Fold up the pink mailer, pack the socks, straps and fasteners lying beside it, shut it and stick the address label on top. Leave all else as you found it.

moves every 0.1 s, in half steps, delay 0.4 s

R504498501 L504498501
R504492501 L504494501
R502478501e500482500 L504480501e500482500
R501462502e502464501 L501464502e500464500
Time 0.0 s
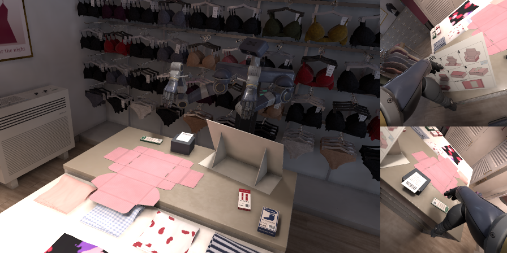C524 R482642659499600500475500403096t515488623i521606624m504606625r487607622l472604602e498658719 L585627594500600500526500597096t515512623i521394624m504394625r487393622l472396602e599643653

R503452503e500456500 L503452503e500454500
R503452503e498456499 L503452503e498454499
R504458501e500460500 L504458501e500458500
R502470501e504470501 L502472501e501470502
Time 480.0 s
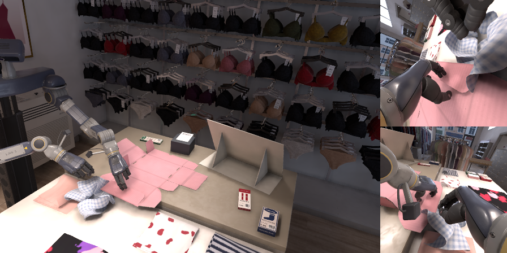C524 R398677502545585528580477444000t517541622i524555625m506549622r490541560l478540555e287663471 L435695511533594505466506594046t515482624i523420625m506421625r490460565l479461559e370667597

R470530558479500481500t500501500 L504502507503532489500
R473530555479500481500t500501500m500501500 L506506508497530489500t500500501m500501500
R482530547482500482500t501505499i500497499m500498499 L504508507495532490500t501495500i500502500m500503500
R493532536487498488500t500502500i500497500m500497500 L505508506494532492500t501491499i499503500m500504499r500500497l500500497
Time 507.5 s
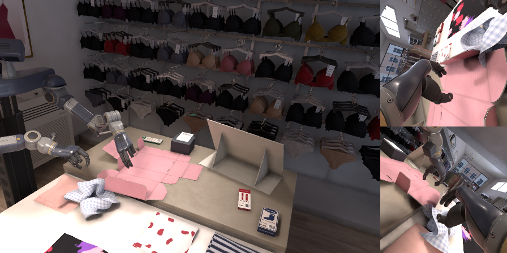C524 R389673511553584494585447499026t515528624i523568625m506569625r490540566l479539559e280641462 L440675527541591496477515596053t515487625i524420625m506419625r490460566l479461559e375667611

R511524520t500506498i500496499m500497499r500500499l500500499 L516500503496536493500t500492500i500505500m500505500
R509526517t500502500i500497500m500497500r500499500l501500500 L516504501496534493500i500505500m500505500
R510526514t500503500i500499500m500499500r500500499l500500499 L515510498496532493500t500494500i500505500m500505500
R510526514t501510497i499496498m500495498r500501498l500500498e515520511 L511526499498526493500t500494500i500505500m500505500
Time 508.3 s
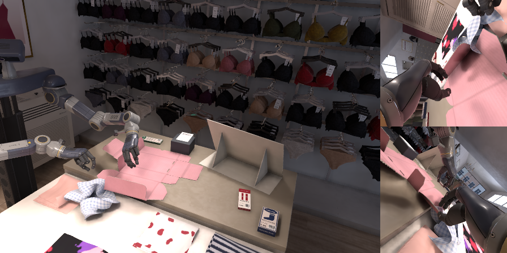C524 R394683520556582486583445511013t515534623i524561625m506562625r490540565l479539559e289650467 L447677525542585469528520594027t515474625i524433626m506432625r490460566l479461559e378661610

R509516505t500508498i499497499m500497499r500500497l500500498e510514509 L504540501t500494498i499503499m500503499
R507516504t500499500i500501500m500501500r500500501l501500500e508512509 L500534500t500498500i500502500m500503500
R505514504t500501500i500499500m500499500r499500500e505510506 L498526501i500501500m500502500
R505514504t499494502m500500501r500500502l500500502e505512506 L498522501t500501500
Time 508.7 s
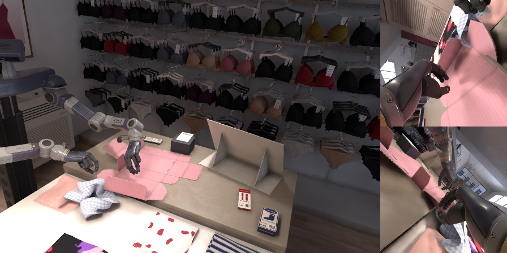C524 R397688522556582486583445511009t515536624i524560625m506560624r490540566l479539559e292654469 L449687525541585466533521592013t515467625i524440626m506438625r490460566l479461559e378661608

R503514503t500500501i500501500m500500501r500501500l500500501e503512505 L498520501
R502506501t501506498i500498499m500498499r500500498l500500498e503506505 L498510501
Rt500498501i500500501m500500501r500499500l501500500e503502503
Rt500496501i500499501r500500501 L498502501
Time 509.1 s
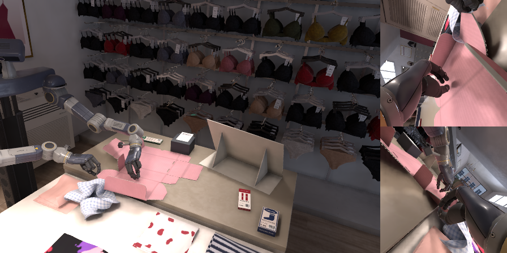C524 R398692523556582486583445511006t515539623i523559625m506559624r490540566l479539559e293656470 L449694525541585466533521592008t515464625i524442625m506441625r490460566l479461559e376663608

R499500502m500501501l500500501
Lt501501501
Lt501502501
hold
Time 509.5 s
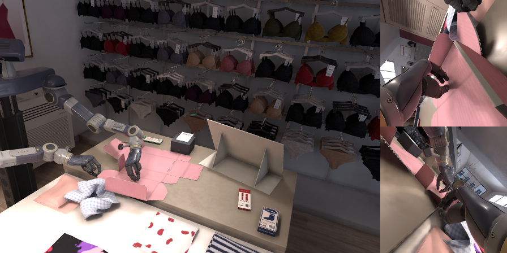C524 R399693523556582486583445511005t515539624i523559625m506558625r490540565l479539559e293658471 L449696525541585466533521592008t514464624i524441625m506441625r490460566l479461559e376663607

R500500500
Rm500502501
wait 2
Lt502503501
L497502503
R500500500 L494506505
L492508506
L492510506t503503501
R506500495m501502501 L489512507t504503501
